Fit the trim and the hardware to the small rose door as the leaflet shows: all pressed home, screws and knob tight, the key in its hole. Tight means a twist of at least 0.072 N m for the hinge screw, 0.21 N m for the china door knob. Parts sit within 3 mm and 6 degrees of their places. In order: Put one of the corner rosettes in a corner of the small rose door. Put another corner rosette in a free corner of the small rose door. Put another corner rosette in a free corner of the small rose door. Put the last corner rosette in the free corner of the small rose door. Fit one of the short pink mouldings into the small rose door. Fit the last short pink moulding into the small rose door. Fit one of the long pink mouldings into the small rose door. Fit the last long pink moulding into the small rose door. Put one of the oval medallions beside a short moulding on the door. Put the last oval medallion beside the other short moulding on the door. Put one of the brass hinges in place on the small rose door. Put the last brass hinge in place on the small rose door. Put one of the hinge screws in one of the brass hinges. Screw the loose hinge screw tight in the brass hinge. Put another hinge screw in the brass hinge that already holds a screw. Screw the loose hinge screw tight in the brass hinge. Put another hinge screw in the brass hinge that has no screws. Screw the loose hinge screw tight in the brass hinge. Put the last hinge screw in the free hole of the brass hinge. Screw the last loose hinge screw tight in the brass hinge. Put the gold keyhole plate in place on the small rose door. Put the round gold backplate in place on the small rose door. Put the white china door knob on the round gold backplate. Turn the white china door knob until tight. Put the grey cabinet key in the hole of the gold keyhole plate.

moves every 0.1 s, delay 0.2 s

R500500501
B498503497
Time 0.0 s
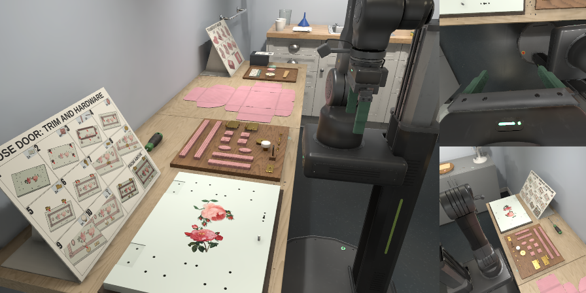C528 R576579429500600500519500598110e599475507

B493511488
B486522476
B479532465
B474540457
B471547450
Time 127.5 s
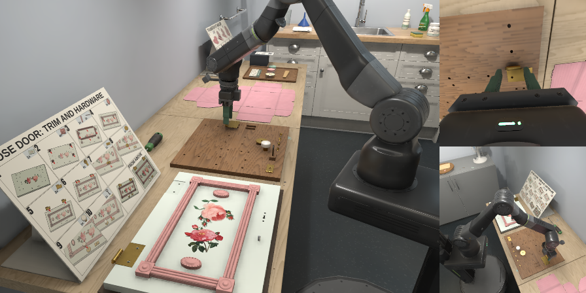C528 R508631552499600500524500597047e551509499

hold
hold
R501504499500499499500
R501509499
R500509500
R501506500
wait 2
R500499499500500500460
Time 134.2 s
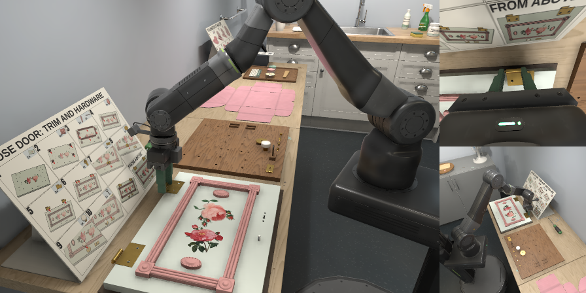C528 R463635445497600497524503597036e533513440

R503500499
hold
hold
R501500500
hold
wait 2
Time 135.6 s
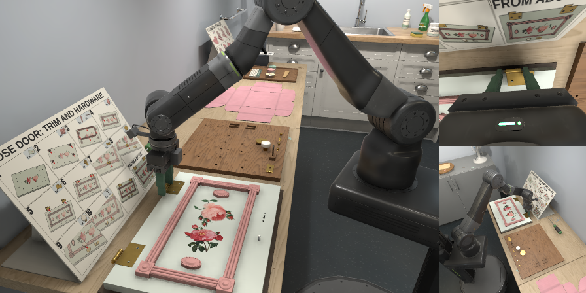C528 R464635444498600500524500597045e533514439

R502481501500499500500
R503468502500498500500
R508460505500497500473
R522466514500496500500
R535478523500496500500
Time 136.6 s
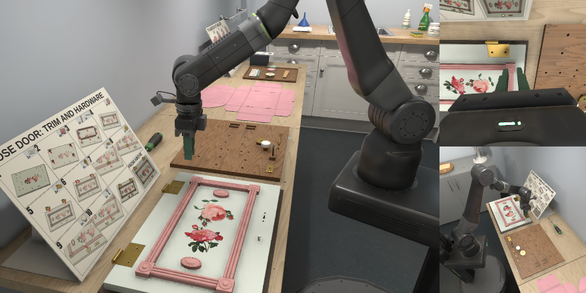C528 R484616459498600500514501599018e554494448

R543499530501496500500
R544499530501496500500
R544499529500497499500
R544499529500497499500
R543500529500496499500
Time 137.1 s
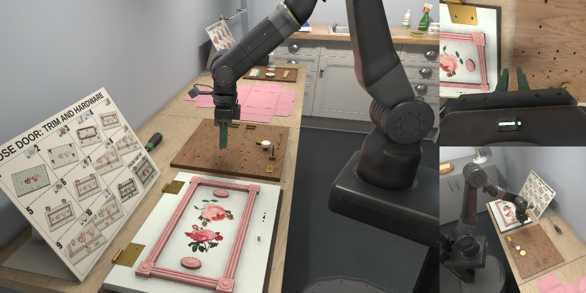C528 R508616476498600500506500600018e566486456

R543500529501496499500
R543500530501496500500
R543502529500496500500
R542506529500496499500
R539515527501496499500
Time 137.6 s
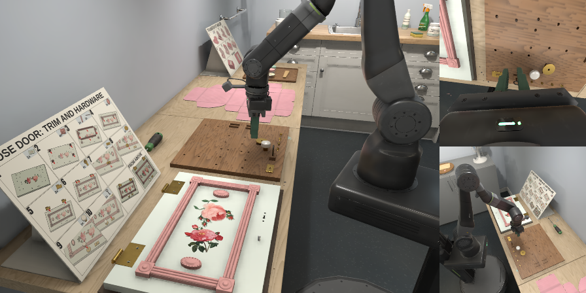C528 R531617492499600499499501600018e578482463

R534523523501496499500
R523529515501496499500
R512529508501497500500
R505520503500498500500
R502510501
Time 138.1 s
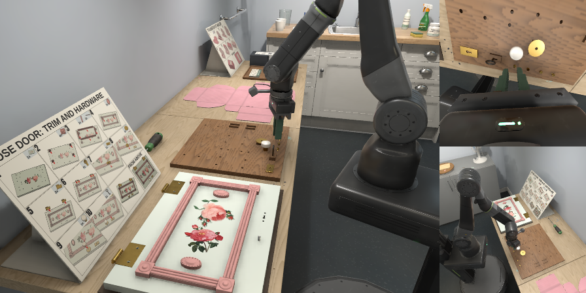C528 R549628504500600500491500600018e572486474

hold
hold
hold
R500500500
hold
hold
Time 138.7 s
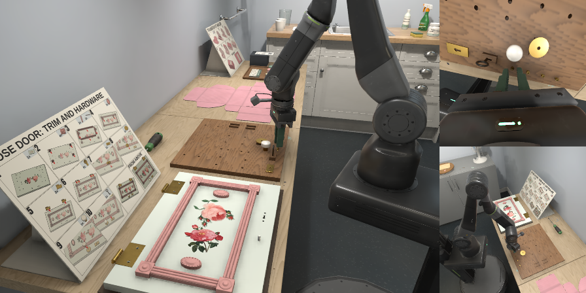C528 R549632505500600499490501599018e569488476

hold
hold
R501500499500499500500
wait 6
R500500499
hold
hold
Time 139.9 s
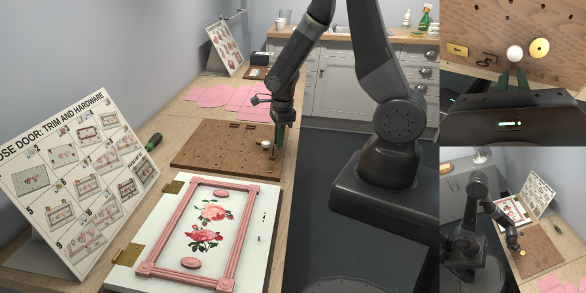C528 R549632505500600499489501599018e569488476

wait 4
R500504500501501500500
R500509500
R500509499
R501506499
R501503499
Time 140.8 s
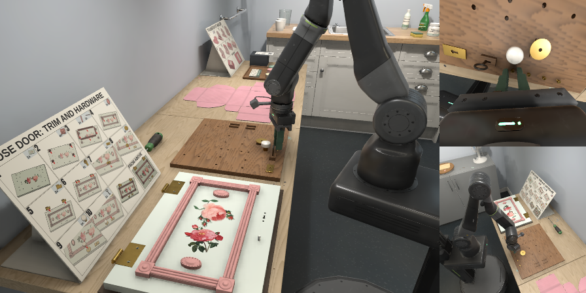C528 R549635505500600500490500599018e566490477

hold
hold
R501500500500500500482
hold
hold
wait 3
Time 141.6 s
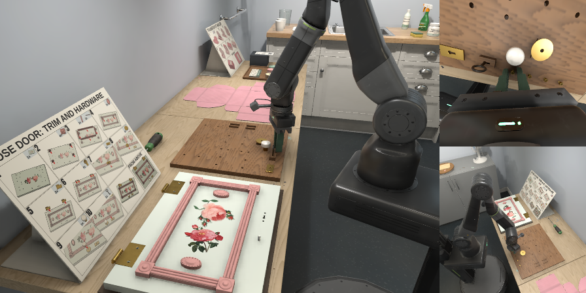C528 R549636505500600500490500599008e565491478

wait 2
R500496500
R500492500
R501487499500498500500
R500481499500495500500
R498470497500491500500
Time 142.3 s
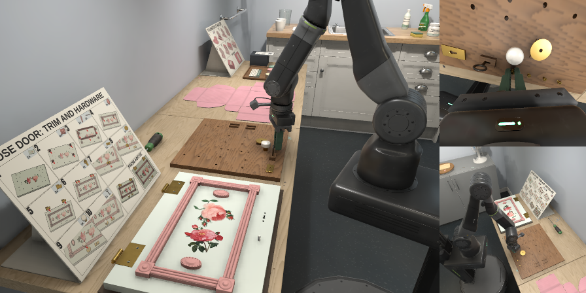C528 R549634505500600500489500599008e568489476

R494462494500487500500
R481467485500484500500
R469478476500482500500
R462489471500482500500
R461495469500482500500
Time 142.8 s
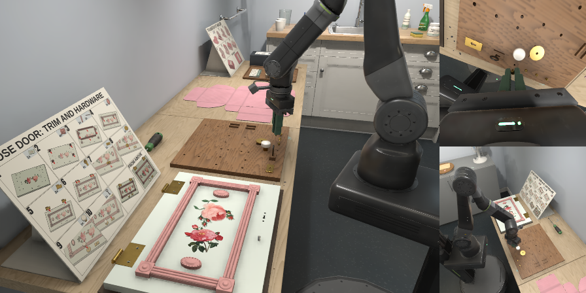C528 R543618500500600501467499594008e580482465

R461498469499482500500
R460500469499482500500
R460501469500482500500
R461500469500483501500
R461500469499483501500
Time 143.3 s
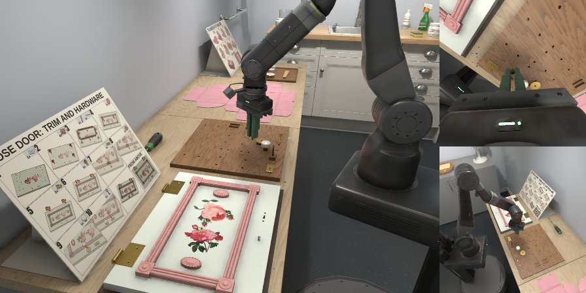C528 R521616483501600501436500577008e571485457

R461500470499482500500
R461500470499482500500
R461499469499482501500
R462499469500482501500
R462500470500482501500
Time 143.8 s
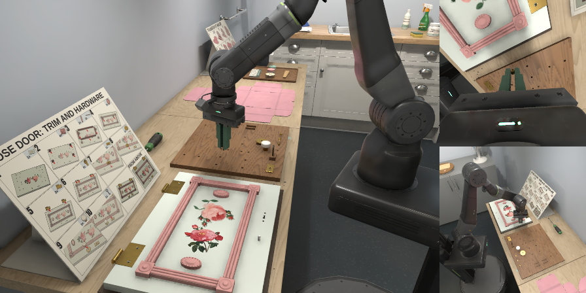C528 R499616465500600500414500551008e559490449

R462503470499483500500
R462507471499483500500
R465515473500482501500
R471523477500482501500
R481528484499483501500
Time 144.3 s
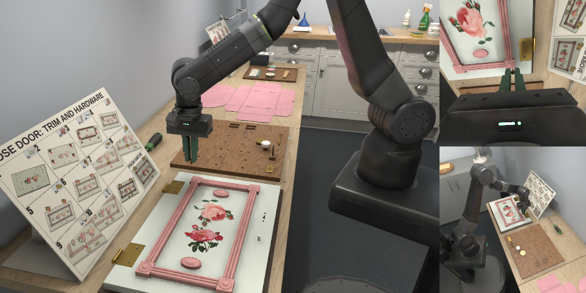C528 R477619448501600500402500519008e545501441

R490528492499485501500
R497519498500489501500
R501509500500494501500
hold
R501500500
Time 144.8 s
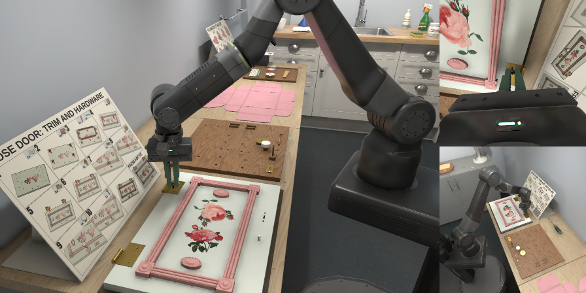C528 R469632442500600500400500492008e537509438

hold
hold
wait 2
R502498501
hold
hold
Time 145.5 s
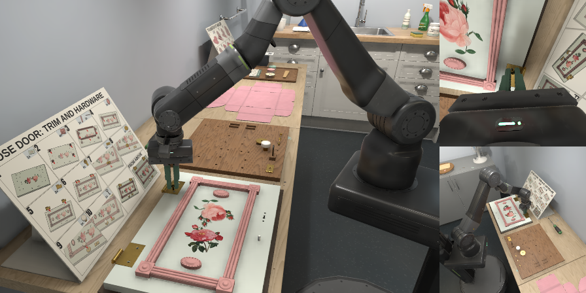C528 R469632442500600500400500491008e537509438

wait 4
R502501500
R502503501
R501504501
R501504500
R501505500
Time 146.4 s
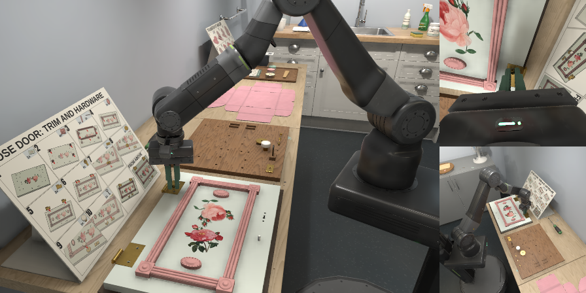C528 R469633442500600500400500491008e536510438

R502505500
hold
hold
R501500500500500499500
hold
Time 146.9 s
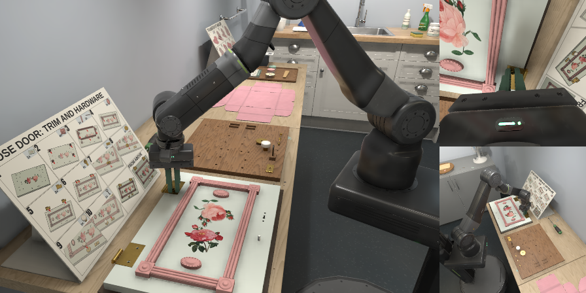C528 R469635442499600500400499491008e535511437

R501500500500512500500
R501500500500532500500
R501500500500546500500
R501500500500551500500
R501500500500551500500
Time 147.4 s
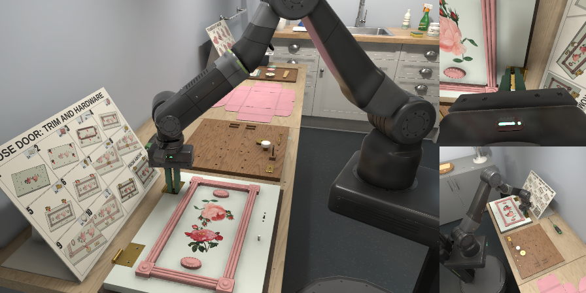C528 R469635442500600500403500523008e535511437

R501500500500551500500
R501500500501551500500
R501500500500551500500
R501500500500551500500
R501500500500551500500
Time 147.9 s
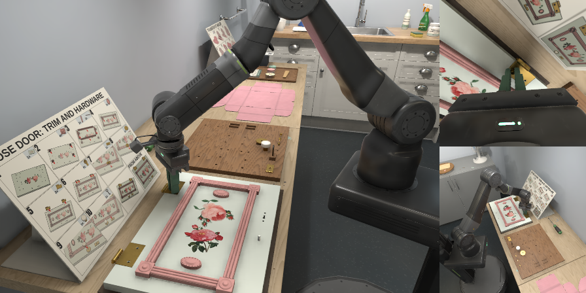C528 R469635442500600501465500594008e535511437

R501499500500551500500
R501499500500551500500
R501499500500550501500
R501499500500550501500
R501499500500551500500
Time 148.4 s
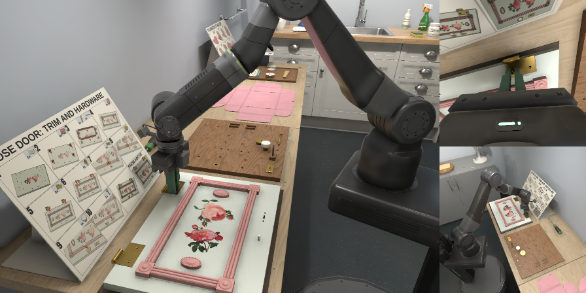C528 R469635442501600500559500581008e535511437

R501499500500551500500
R501499500500551500500
R501499500500551500500
R501499500500551500500
R501498500500550500500
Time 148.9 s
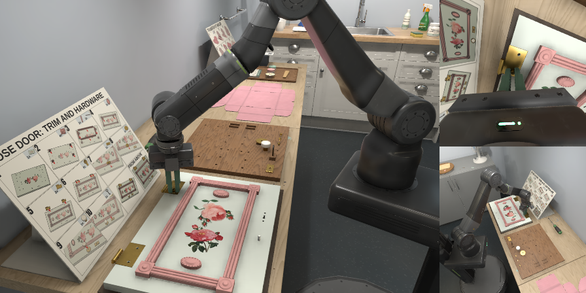C528 R469635442501600500600499496008e535511437

R501498500500550500500
R501498500500551500500
R501498500501541500514
R501498500500523500506
R501498500500509501500
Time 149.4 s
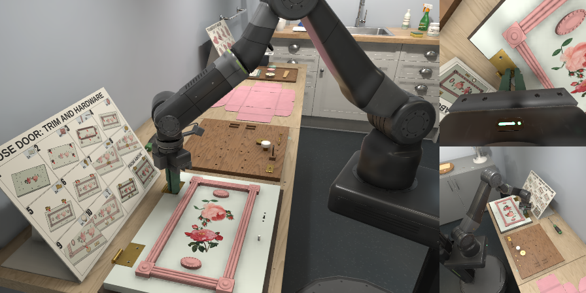C528 R469635442501600500554499416008e535511437

hold
R502500500500500500500
hold
hold
hold
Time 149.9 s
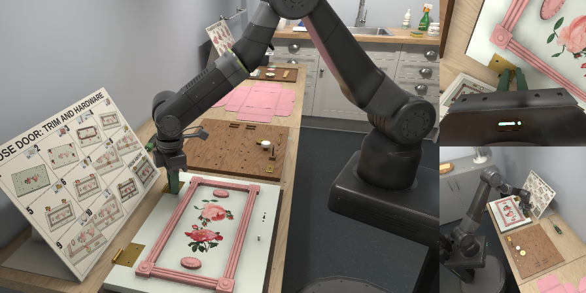C528 R469635442500600500542500409014e535511437

hold
R501499500500478500500
R501499500500455500500
R501499500500447500500
R501499501500447500500
R501499501500447500500
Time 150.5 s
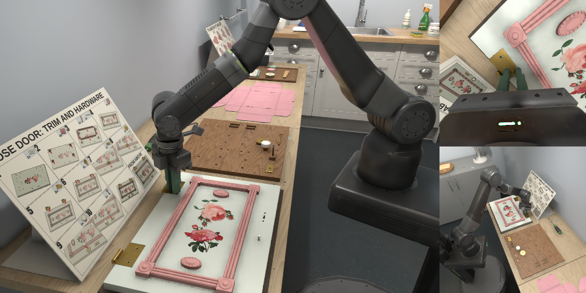C528 R469635442500600500583500445014e535511437

R501499500500447500500
R501499500499447500500
R502499500499448500500
R502499500500448500500
R501499500500447500500
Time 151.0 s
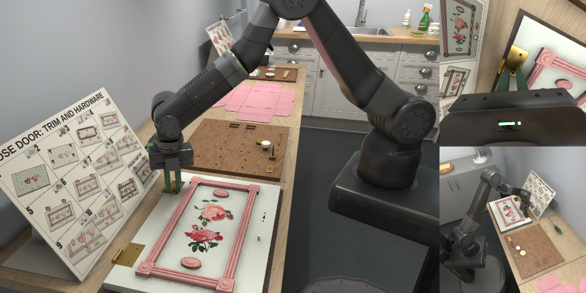C528 R469635442501600500591500541014e535511437

R501499500500447500500
R501499501500447500500
R501499500500447500500
R501499500500447500500
R501499500500447500500
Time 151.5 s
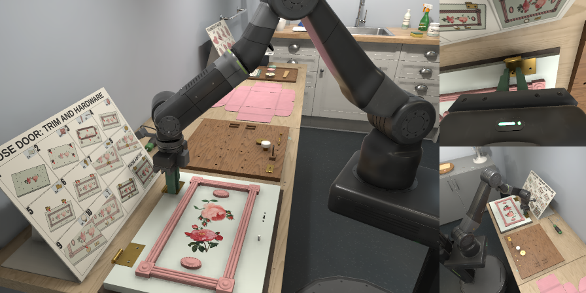C528 R469635442501600500512500599014e535511437

R501499500500447500500
R501499500500447500500
R502499500500448500500
R502499501499448500500
R501499501499447500500
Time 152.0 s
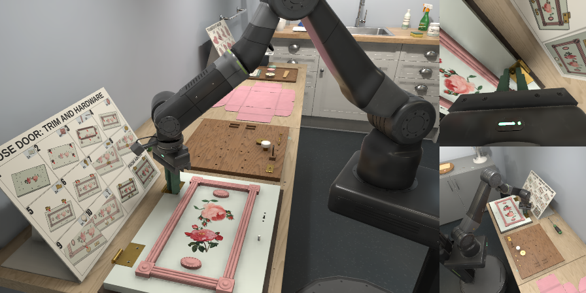C528 R469635442500600501422500563014e535511437

R501499500500447500500
R501499500500447501500
R501499500500447501500
R501499500500447500500
R501499500500447500500
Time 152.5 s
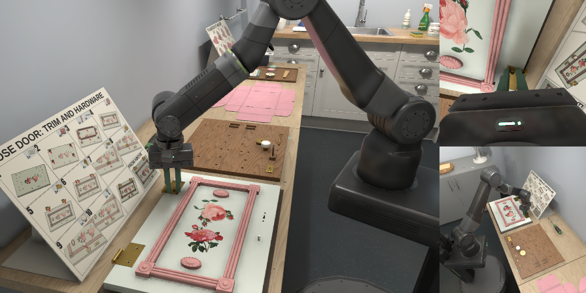C528 R469635442500600500406500466014e535511437

R501499500500448500500
R502499501500448500500
R502499500500450500486
R501499500500466500500
R501499500500489500500
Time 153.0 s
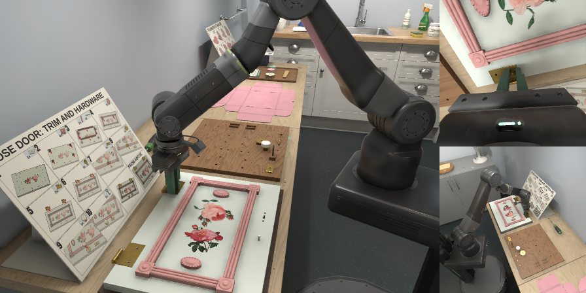C528 R469635442500600500477500403014e535511437

R501499501500518500500
R501499501500541501500
R501499500500551501500
R501499500500552500500
R501499500500552500500
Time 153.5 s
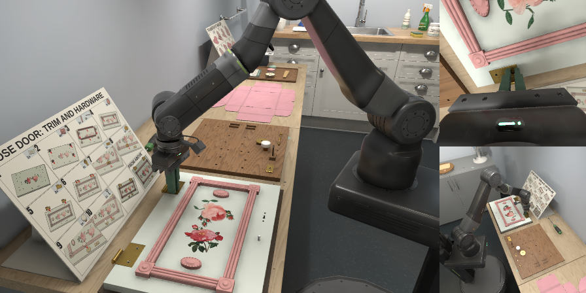C528 R469635442500600500441500419008e535511437

R501499500500553500500
R501499500500553500500
R501499500500552501500
R501499500500552501500
R501499500500552500500
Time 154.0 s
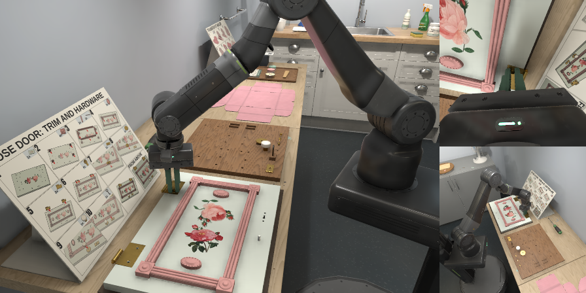C528 R469635442500600500400500507008e535511437

R501499500500552500500
R501499500500553500500
R500499500500553500500
R500499500500552500500
R500499500500552500500
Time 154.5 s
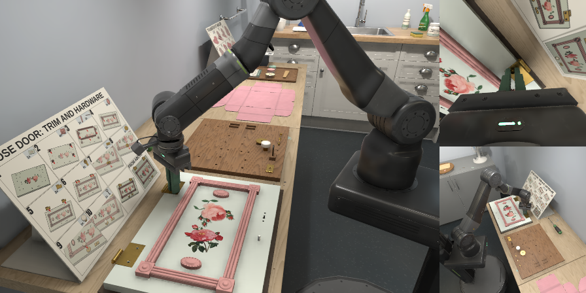C528 R470635442501600500453500588008e535511437

R500499500500553501500
R500499500501553501500
R500499500501552500500
R500499500500552500500
R500499501500552501500
